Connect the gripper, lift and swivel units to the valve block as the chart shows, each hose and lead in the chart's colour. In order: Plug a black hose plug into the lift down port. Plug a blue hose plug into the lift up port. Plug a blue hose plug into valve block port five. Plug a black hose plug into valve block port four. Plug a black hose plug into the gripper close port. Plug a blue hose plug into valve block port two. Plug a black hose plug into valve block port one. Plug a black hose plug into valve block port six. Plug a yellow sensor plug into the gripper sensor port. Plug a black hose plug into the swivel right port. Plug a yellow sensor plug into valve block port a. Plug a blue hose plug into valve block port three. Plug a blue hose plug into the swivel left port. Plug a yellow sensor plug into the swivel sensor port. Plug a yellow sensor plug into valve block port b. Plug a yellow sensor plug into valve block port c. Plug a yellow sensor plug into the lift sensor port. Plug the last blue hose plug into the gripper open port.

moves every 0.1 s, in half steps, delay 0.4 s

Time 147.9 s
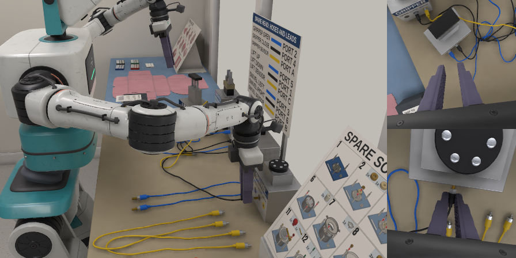C526 R537656464507600502517500401012e481576409 L477603606520598499492500400023e405569641

R510502502
R516502503500500498500
R518502503501500496500
R518502503
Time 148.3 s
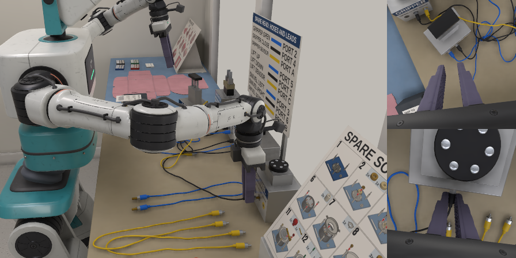C526 R538656464506600501517500401012e482576410 L477603606520598499492500400023e405569641

R520502503501500494500
R524502504
R526502504
R524502504501500494500
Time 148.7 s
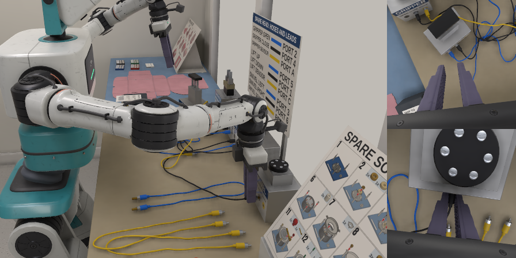C526 R539656464506600501517500401012e482576411 L477603606520598499492500400023e405569641

R520502503
R518502503
R512502502
R504502501502500498500
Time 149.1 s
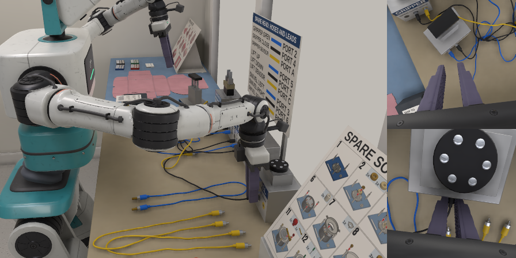C526 R541656464506600501517500401012e483576413 L477603606520598499492500400023e405569641

R498500500502500500500
R496500501500500502500
R494500501
hold
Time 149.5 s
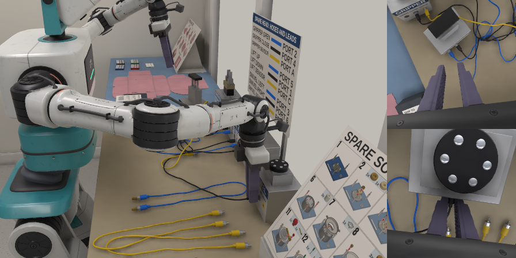C526 R541656464507600501517500401012e483576412 L477603606520598499492500400023e405569641

hold
hold
R500498500500500500500
hold
